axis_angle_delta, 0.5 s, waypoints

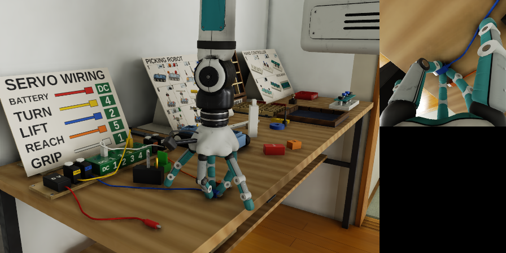R 373 180 15, 0 0 -100, 30 -95 0, 14, tips 0 -15 147, 99 -32 140, 9 13 146, -8 12 146, -101 -33 139. Base. Camera -129 661 342, 75 -61 -26, -64 -77 0

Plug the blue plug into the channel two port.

position: 1.1 0.8 2.6; rotation: -0.82 0.03 -0.58 0.9; gripper: 0.0; thumb: 0.0 0.6 -0.3; index: -0.5 0.2 0.2; middle: -0.2 -0.5 -0.3; ring: 0.1 -0.4 -0.1; little: 0.3 0.1 0.2
base: 0.0 0.0 0.0
